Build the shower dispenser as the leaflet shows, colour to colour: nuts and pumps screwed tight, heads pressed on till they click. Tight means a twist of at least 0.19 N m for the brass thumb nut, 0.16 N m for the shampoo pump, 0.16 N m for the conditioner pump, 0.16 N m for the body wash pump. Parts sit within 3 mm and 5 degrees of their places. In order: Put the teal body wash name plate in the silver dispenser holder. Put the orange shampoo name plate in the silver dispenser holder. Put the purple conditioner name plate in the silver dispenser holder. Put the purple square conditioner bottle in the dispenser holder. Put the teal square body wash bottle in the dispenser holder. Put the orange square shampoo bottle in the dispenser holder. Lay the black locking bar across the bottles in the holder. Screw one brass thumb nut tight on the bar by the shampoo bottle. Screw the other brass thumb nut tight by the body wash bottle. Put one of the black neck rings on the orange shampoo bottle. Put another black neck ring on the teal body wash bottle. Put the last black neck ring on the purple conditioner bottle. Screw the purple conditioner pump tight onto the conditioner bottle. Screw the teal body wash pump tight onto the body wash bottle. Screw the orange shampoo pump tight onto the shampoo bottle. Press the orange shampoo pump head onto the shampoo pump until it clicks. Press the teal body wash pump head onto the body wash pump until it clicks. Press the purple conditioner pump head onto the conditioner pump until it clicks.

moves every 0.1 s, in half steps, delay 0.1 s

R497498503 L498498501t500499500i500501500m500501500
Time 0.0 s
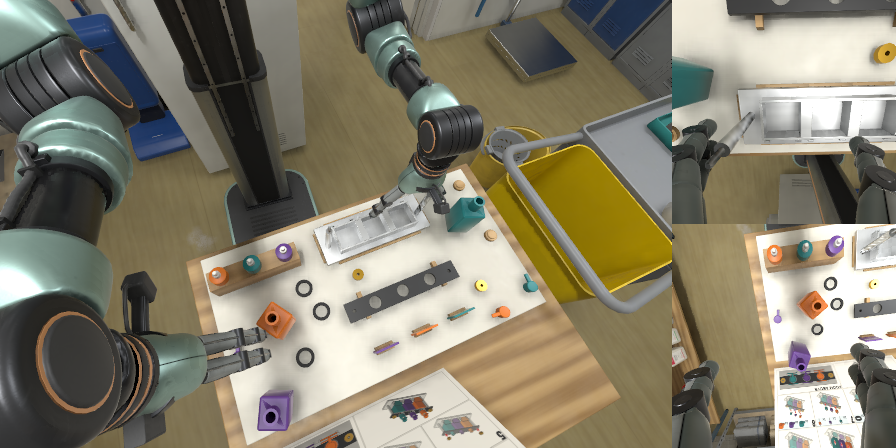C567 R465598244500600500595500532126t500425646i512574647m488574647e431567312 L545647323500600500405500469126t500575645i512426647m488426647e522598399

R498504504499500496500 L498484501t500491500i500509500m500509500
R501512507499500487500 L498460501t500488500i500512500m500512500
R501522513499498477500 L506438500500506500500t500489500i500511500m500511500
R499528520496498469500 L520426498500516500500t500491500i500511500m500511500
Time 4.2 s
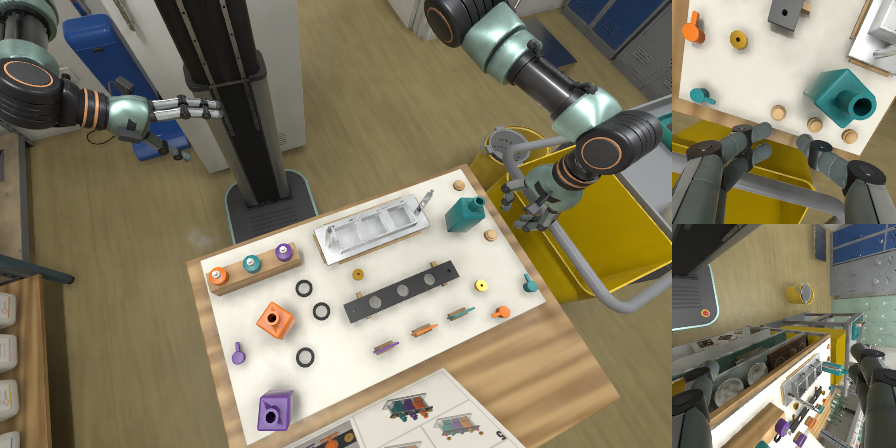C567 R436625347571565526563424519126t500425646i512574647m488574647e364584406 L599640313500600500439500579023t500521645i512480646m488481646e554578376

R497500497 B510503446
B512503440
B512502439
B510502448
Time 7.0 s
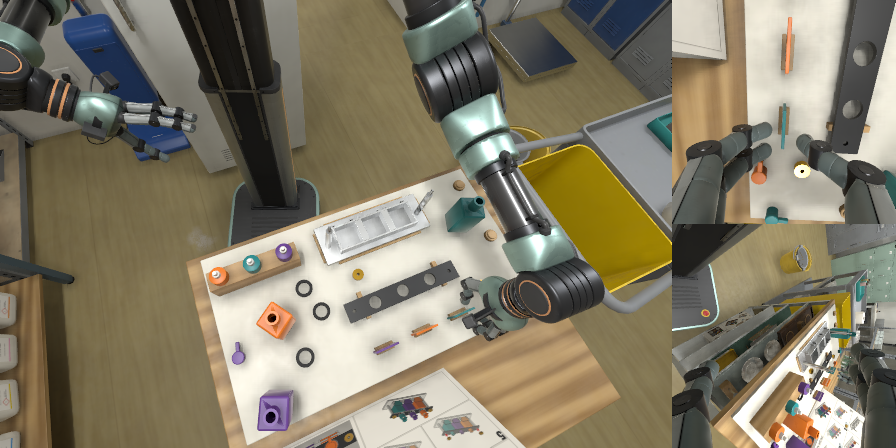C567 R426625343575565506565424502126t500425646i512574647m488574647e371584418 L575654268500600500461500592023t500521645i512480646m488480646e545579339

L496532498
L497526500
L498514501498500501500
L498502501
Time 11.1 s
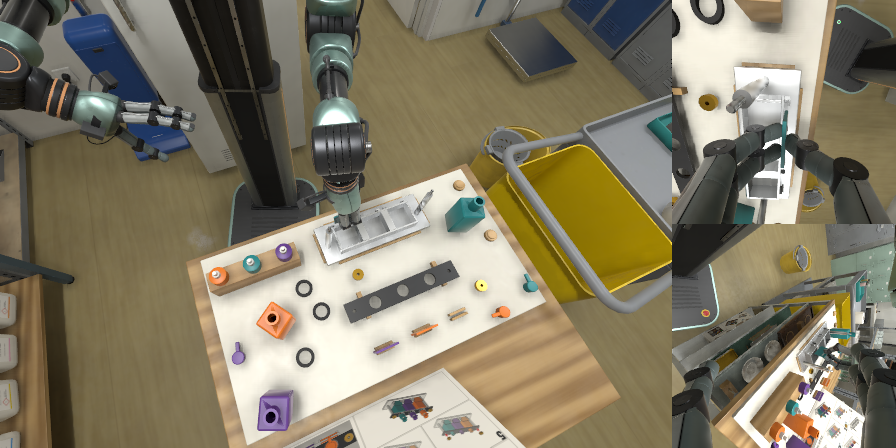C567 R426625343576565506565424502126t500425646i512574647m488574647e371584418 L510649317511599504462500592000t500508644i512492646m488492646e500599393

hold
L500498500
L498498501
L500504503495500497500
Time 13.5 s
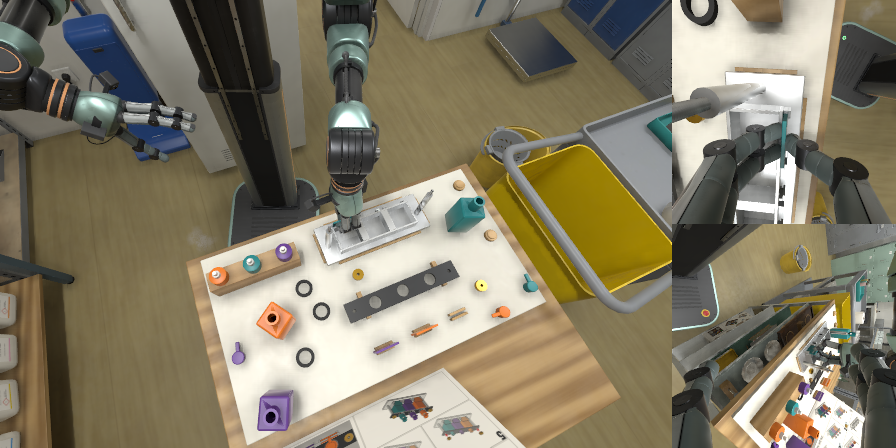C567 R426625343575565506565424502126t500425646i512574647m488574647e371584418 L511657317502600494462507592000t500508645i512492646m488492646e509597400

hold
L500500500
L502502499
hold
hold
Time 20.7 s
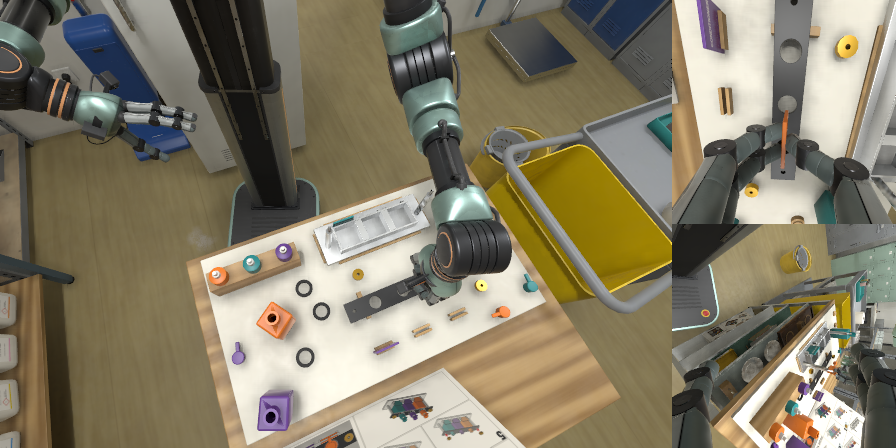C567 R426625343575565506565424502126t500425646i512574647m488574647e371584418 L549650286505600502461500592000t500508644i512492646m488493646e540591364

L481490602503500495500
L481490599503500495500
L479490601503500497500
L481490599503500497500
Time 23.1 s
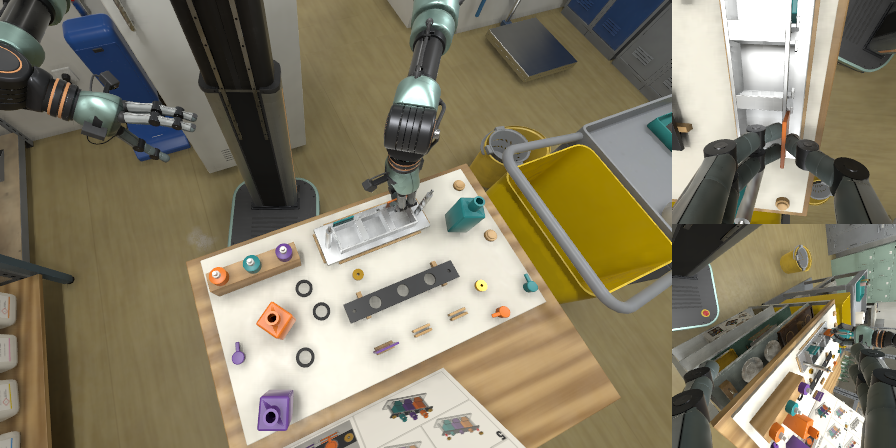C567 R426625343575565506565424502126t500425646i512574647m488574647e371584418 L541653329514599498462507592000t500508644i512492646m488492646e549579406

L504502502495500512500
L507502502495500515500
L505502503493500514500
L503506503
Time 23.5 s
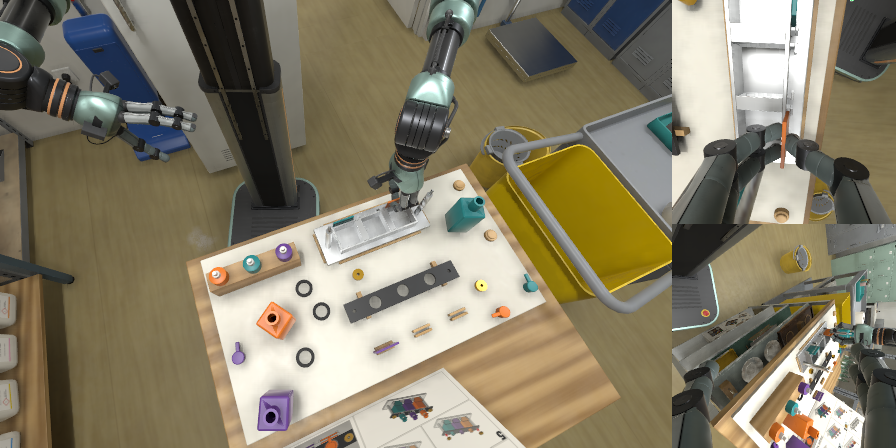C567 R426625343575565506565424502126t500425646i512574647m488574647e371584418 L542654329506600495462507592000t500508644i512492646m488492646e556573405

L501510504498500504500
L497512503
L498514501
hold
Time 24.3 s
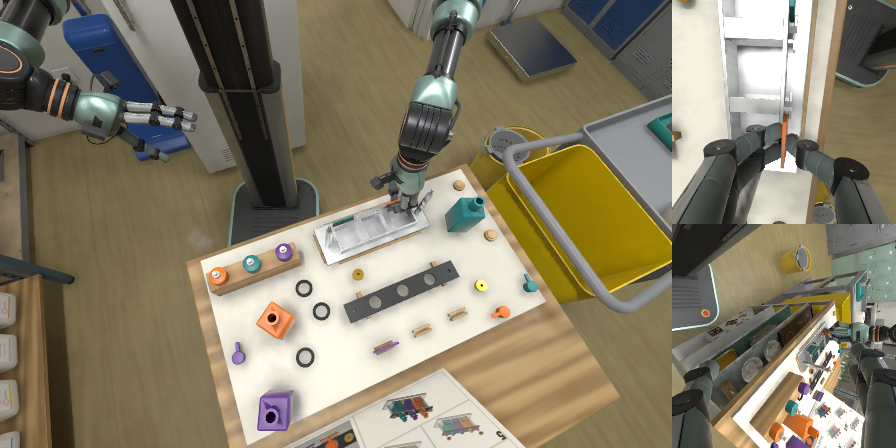C567 R426625343575565506565424502126t500425646i512574647m488574647e371584418 L543657330503600494462507592000t500508644i512492646m488492646e557572406

Lt500497499i500503499m500503499
L500498500t500501500i500499500m500499500
Lt500502500i500498500m500498500
Lt500503500i500497500m500497500
Lt500504500i500496500m500496500
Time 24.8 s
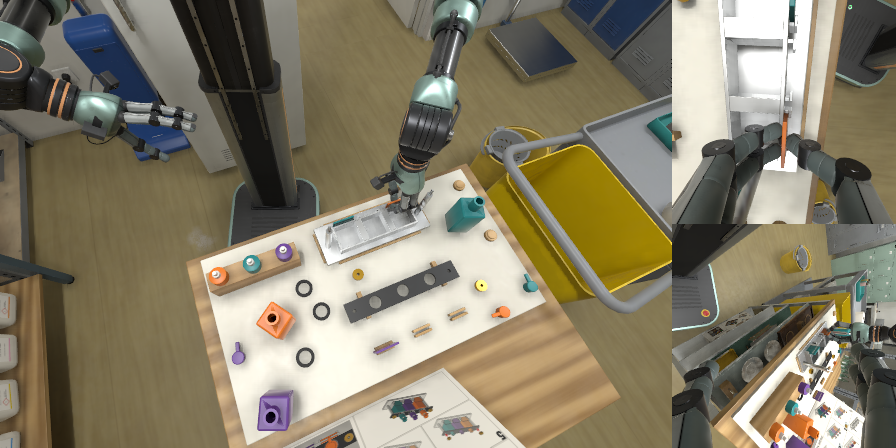C567 R426625343575565506565424502126t500425646i512574647m488574647e371584418 L543657330503600494462507592003t500511645i512490646m488490646e557572406

Lt500510500i500490500m500490500
hold
hold
hold
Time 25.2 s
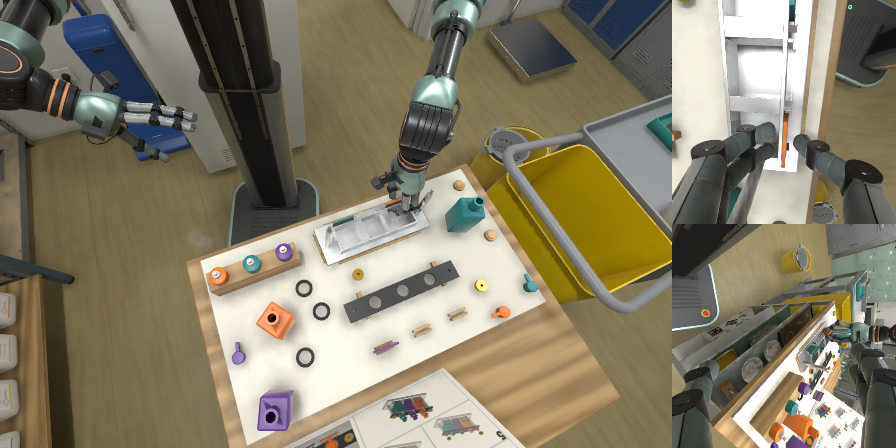C567 R426625343575565506565424502126t500425646i512574647m488574647e371584418 L543657330503600494462507592021t500520645i512482646m488482646e557572406

hold
hold
L499494498t500501501
L496478493502500499500
L496462480
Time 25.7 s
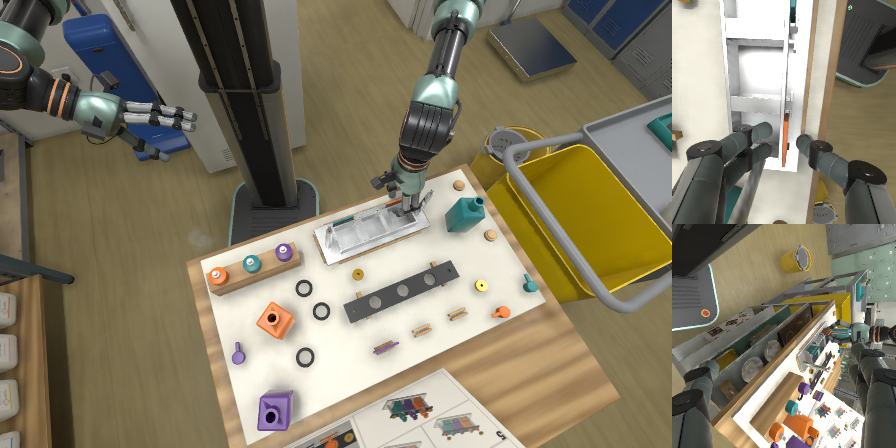C567 R426625343575565506565424502126t500425646i512574647m488574647e371584418 L543657330503600494462507592024t500521645i512480646m488480646e558571406

L493462450
L494474420501500502500
L490488404
L488498399503500500500
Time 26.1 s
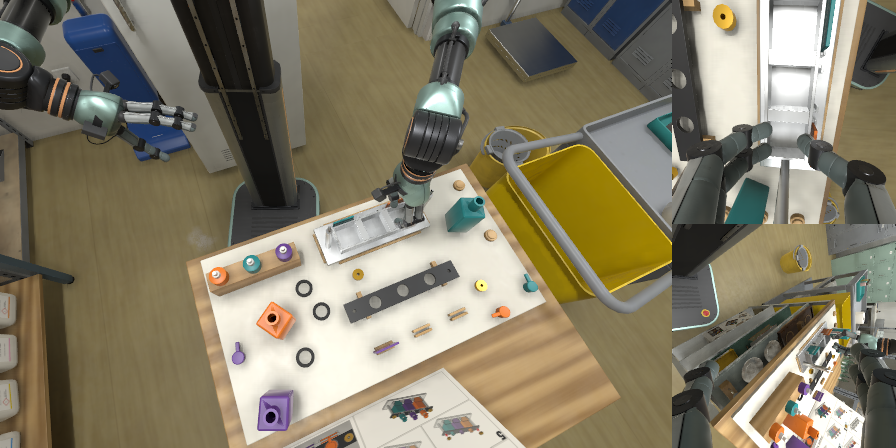C567 R426625343575565506565424502126t500425646i512574647m488574647e371584418 L541650314502600495462506592024t500522646i512480646m488480646e552581395

L488502399503500500500
L486502400
L486502400501500502500
L489502400
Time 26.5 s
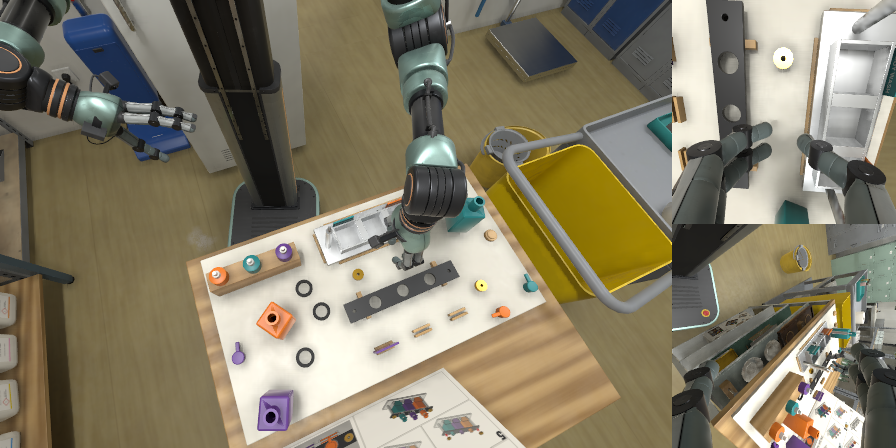C567 R426625343575565506565424502126t500425646i512574647m488574647e371584418 L539651295502600497462504592024t500522646i512480646m488480646e540592380

L491502402502500499500
L489502400502500499500
L488502401501500502500
L489502400
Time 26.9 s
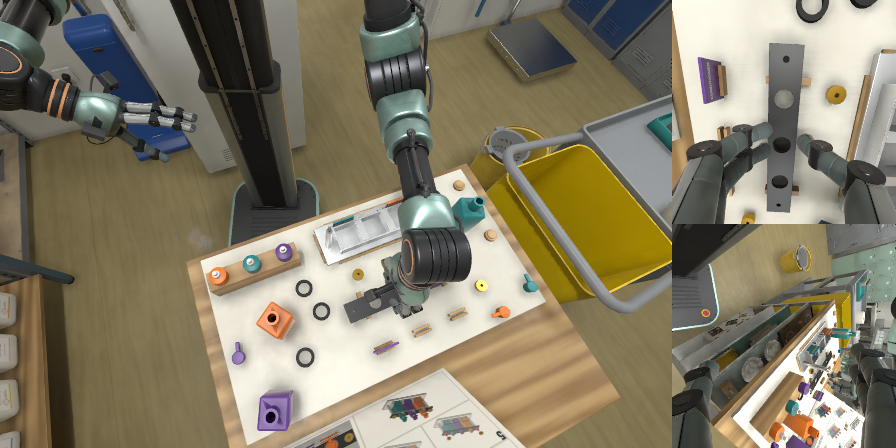C567 R426625343575565506565424502126t500425646i512574647m488574647e371584418 L536652271500600499462501592024t500522646i512480646m488480646e527593350

L489500406500500500500
L490500413502500499500
L493500434
L494498454
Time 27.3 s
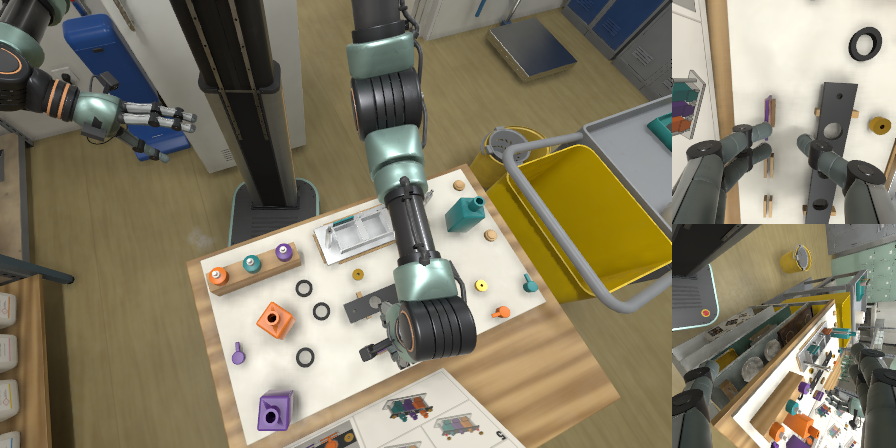C567 R426625342575565506565424502126t500425646i512574647m488574647e371584418 L534653252500600501462500592024t500522646i512480646m488480646e521584330

L497498481
L499498496
hold
hold
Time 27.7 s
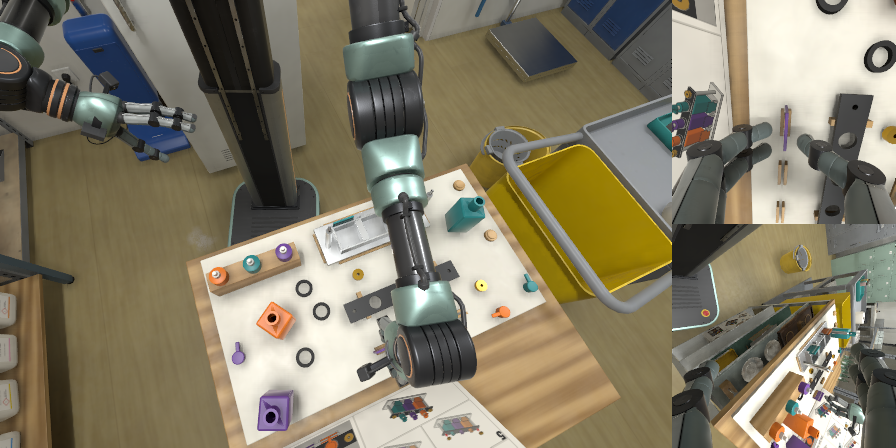C567 R426625343575565506565424502126t500425646i512574647m488574647e371584418 L533653249501600500462500592024t500522646i512480646m488480646e520582327

hold
hold
L501516504
L501532504500498503500
L500534503
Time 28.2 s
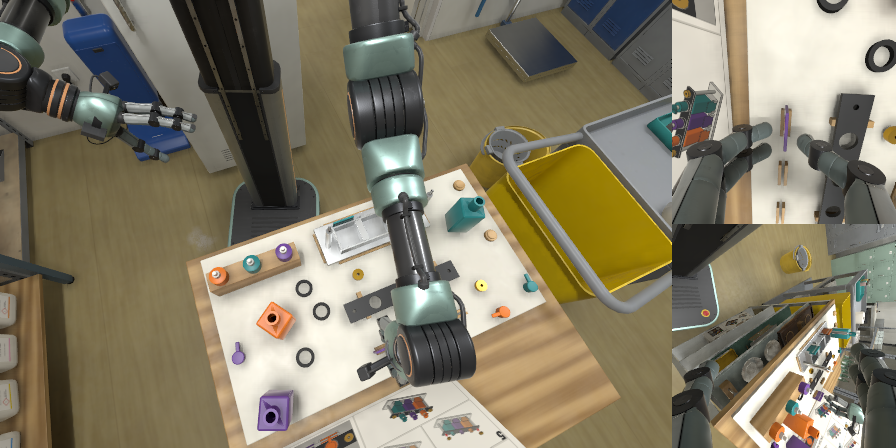C567 R426625343575565506565424502126t500425646i512574647m488574647e371584418 L533654249501600500462500592024t500522646i512480646m488480646e520582327

L500524503
L498514501
hold
hold
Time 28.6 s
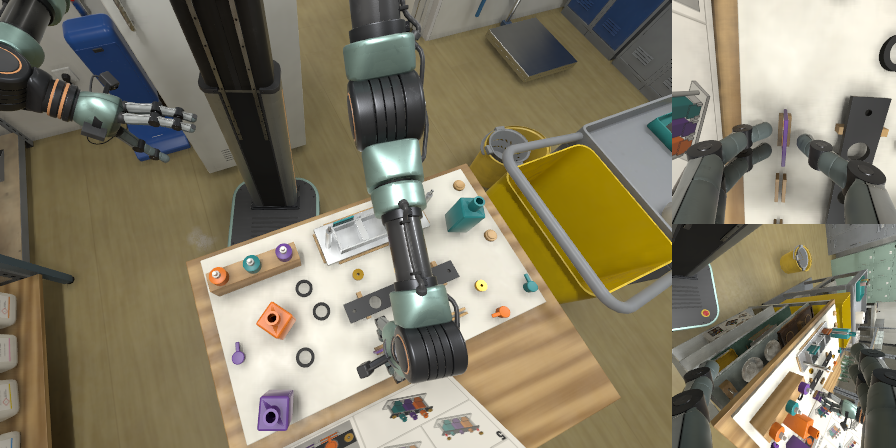C567 R426625343575565506565424502126t500425646i512574647m488574647e371584418 L533660249499600500461499592024t500522646i512480646m488480646e520581325

hold
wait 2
Lt500494500i500504500m500504500
hold
Li500504500m500504500
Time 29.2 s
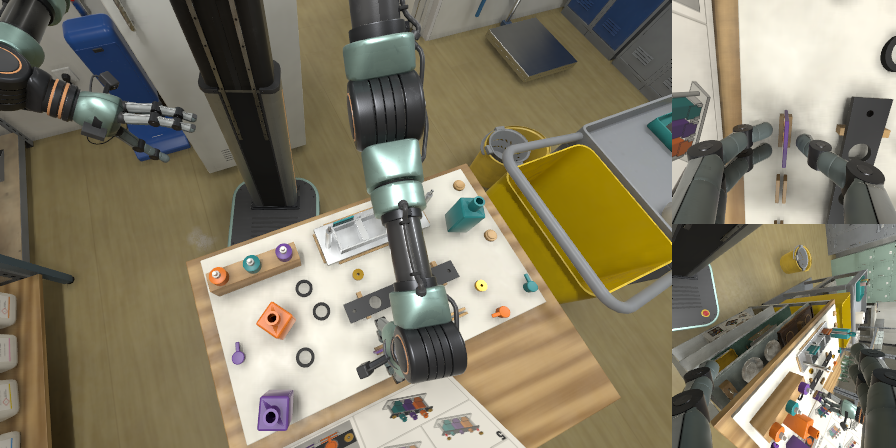C567 R426625343575565506565424502126t500425646i512574647m488574647e371584418 L533660250499600500461500592018t500518646i512483646m488483646e520581325

Lt500494500i500505500m500504500
Lt500495500m500504500
Lt500495500i500504500m500504500
Lt500494500i500505500m500504500
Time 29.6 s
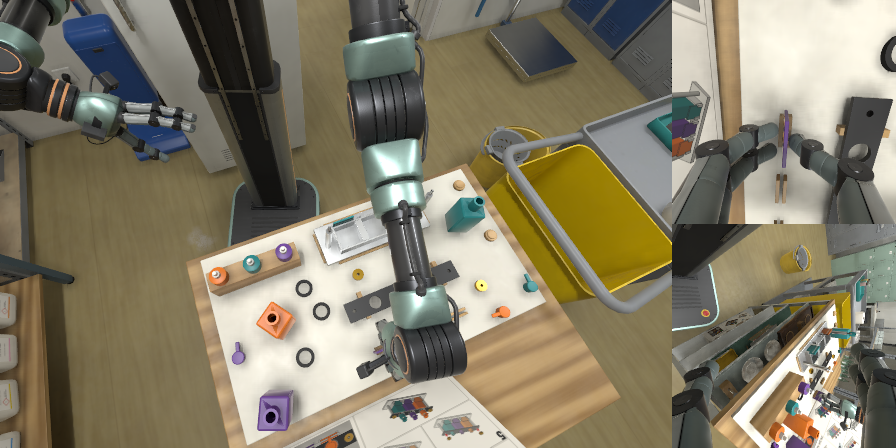C567 R426625343575565506565424502126t500425646i512574647m488574647e371584418 L533660250499600500461500592008t500512646i512487646m488487646e520581325

Lt500495500m500504500
Lt500495500i500505500m500504500
Lt500499500i500505500m500505500
L500488503t500496498i500502499m500502499
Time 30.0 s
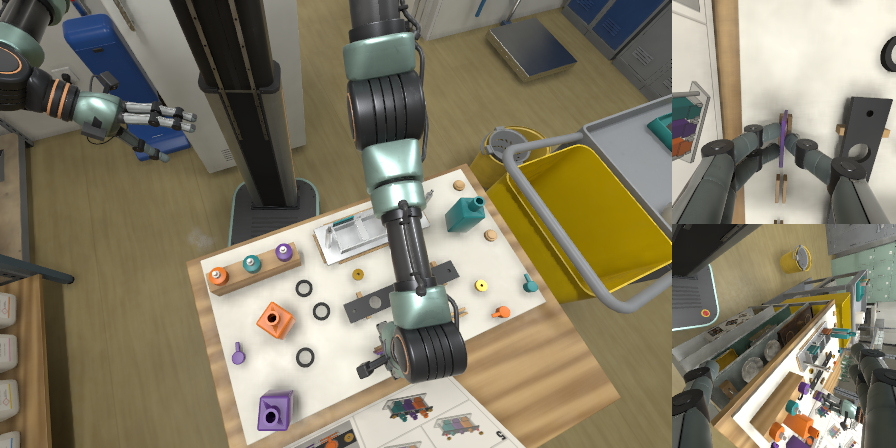C567 R426625343575565506565424502126t500425646i512574647m488574647e371584418 L533660250499600500461500592001t500509646i512490647m488490647e520581325

L500470503t500490495i500506497m500506497
L499458514t500484492i500510495m500509495
L495458537500500497500t500483491i500512494m500511495
L492470566502500496500
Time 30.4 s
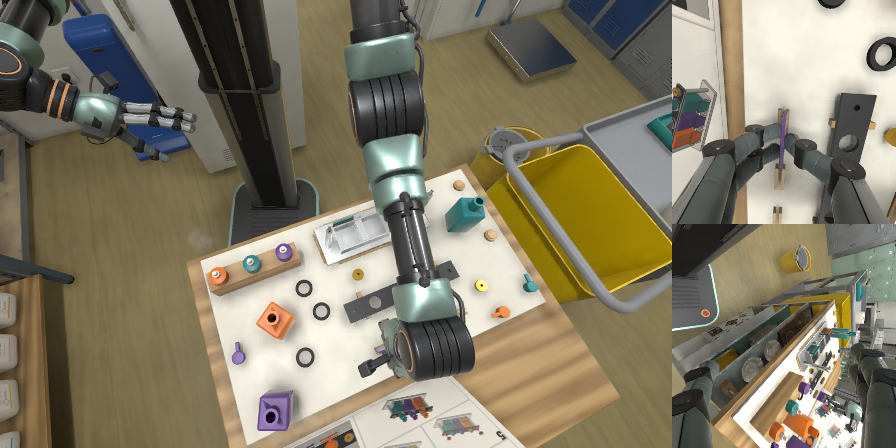C567 R426625342575565506565424502126t500425646i512574647m488574647e371584418 L533653253500600500461500592000t500507645i512491646m488491646e521585331

L489480590502500496500m500511495
L488488601503500497500t500485492
L488490607503500497500
L489490606505500496500
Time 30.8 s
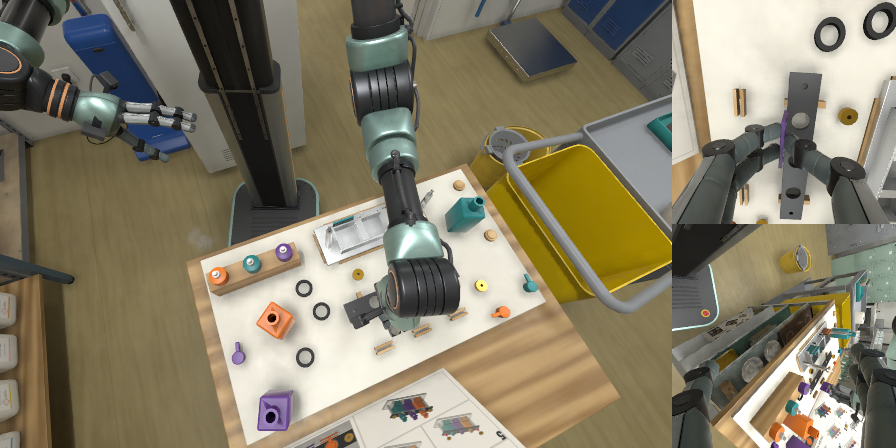C567 R426625343575565506565424502126t500425646i512574647m488574647e371584418 L531650273503600501461500592000t500507645i512491646m488491646e523595351

L488492604505500496500
L488492604503500495500
L488490607
L488490607503500497500
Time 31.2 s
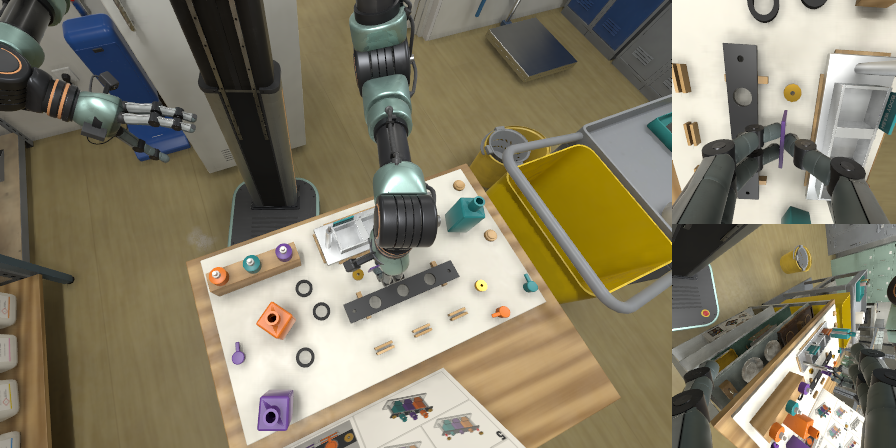C567 R426625342575565506565424502126t500425646i512574647m488574647e371584418 L529649292506600502461500592000t500507645i512491646m488491646e524598367

L488490604505500496500
L486492603
L489492600502498496500
L491500577502500496500
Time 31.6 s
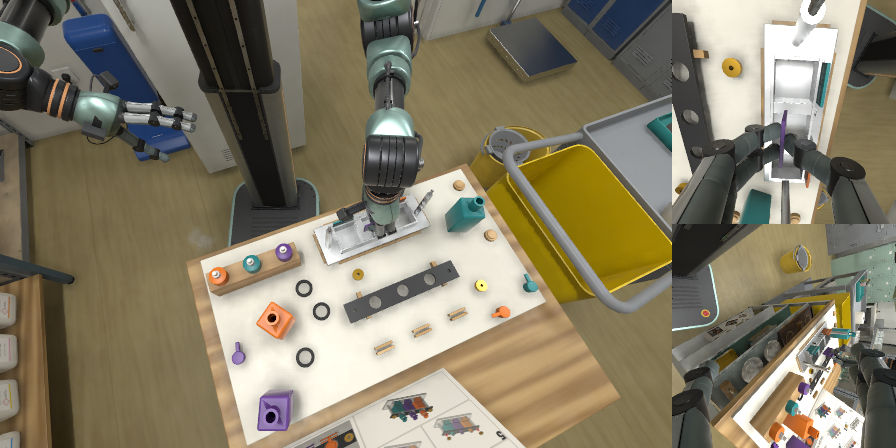C567 R426625343575565506565424502126t500425646i512574647m488574647e371584418 L527647315509600504461500592000t500507645i512491646m488491646e528596388

L496516544
L497522518
hold
hold
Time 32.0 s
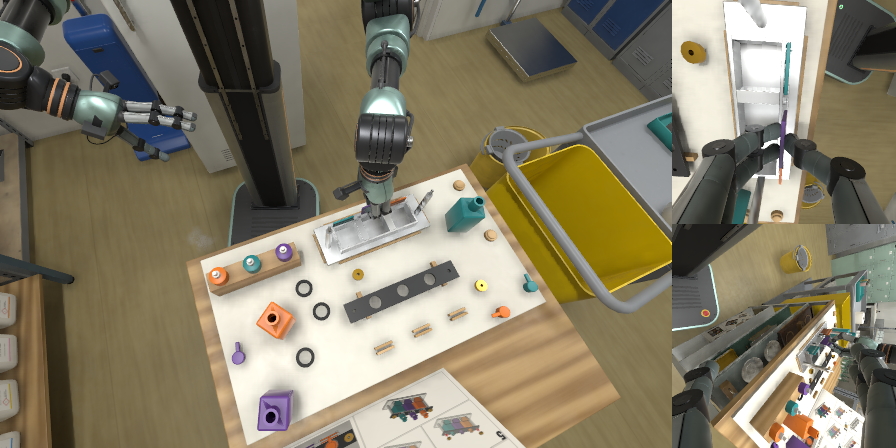C567 R426625343575565506565424502126t500425646i512574647m488574647e371584418 L526650323510599504461500592000t500507645i512491646m488491646e528593399

hold
hold
L498504504495498497500
L497508505490498495500
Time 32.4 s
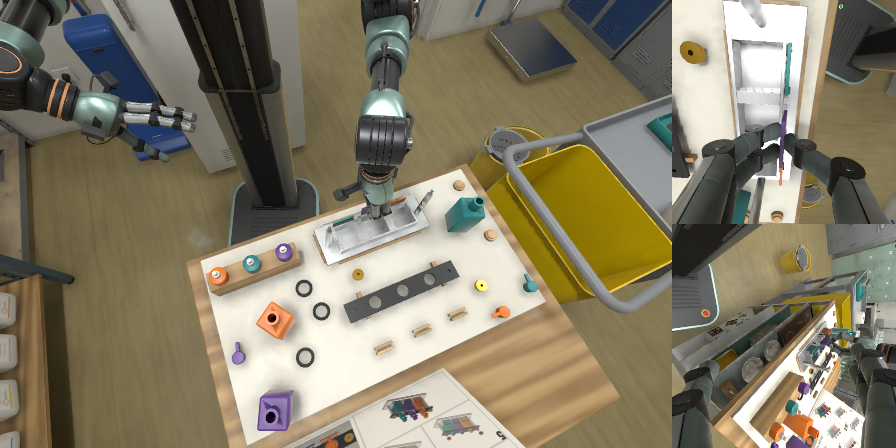C567 R426625343575565506565424502126t500425646i512574647m488574647e371584418 L527650323511599504461500592000t500507645i512491646m488491646e528593399

L495508504490500495500
L498506501
L502506499
L500508497
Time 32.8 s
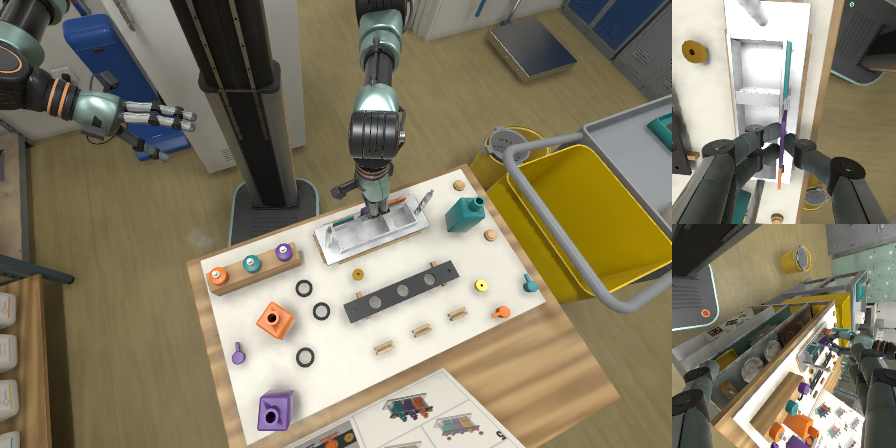C567 R426625343576565506565424502126t500425646i512574647m488574647e371584418 L526652324513599499460506592000t500507645i512491646m488491646e525593403

L499508498
L497506500
L496504498
L496500498498500501500
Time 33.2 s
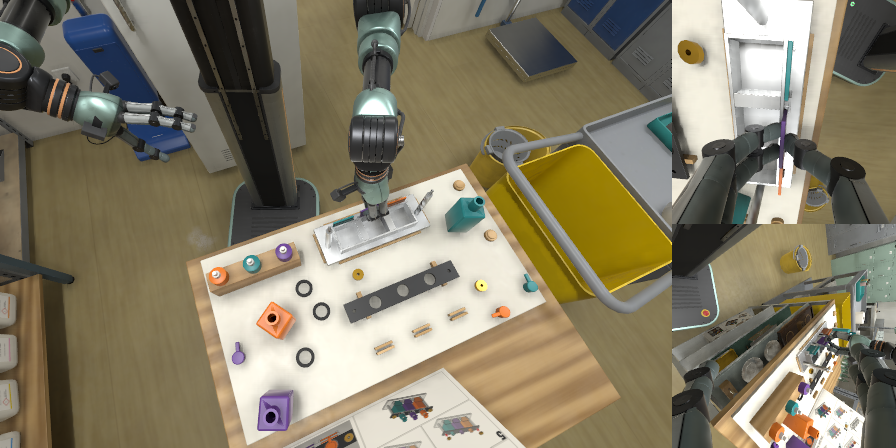C567 R426625343575565506565424502126t500425646i512574647m488574647e371584418 L526653323513599499461506592000t500507645i512491646m488491646e524593403

L501500502495500507500
L505502503494500511500
L505504503493500514500
L505504503493500514500
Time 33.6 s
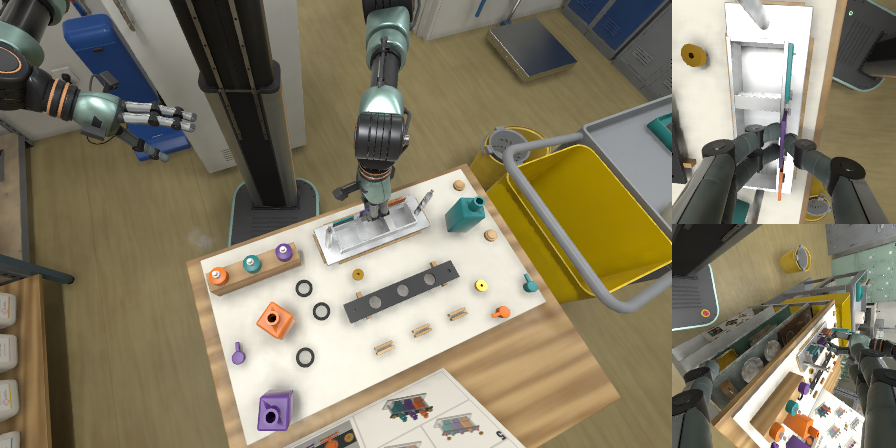C567 R426625343575565506565424502126t500425646i512574647m488574647e371584418 L526654323506600495460507591000t500507645i512491646m488491646e532590405

L504506505497500508500
L501510504
L498514501
L498514501
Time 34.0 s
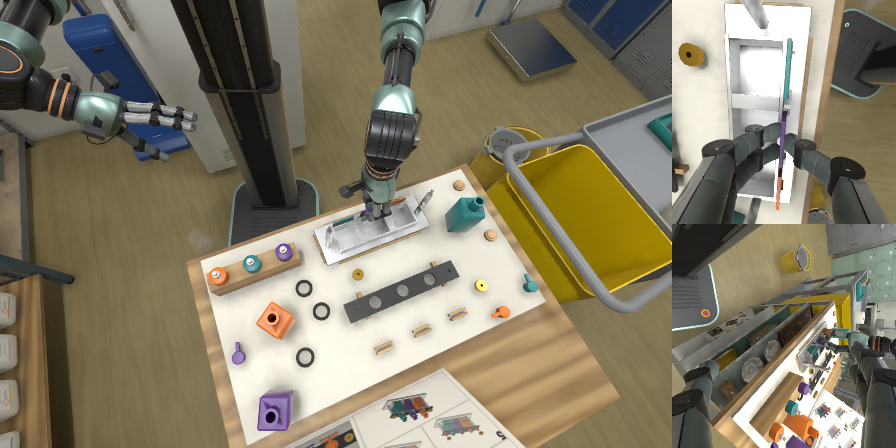C567 R426625343575565506565424502126t500425646i512574647m488574647e371584418 L527656324503600494460507591000t500507645i512491646m488491646e535588405

L500508500
hold
hold
hold
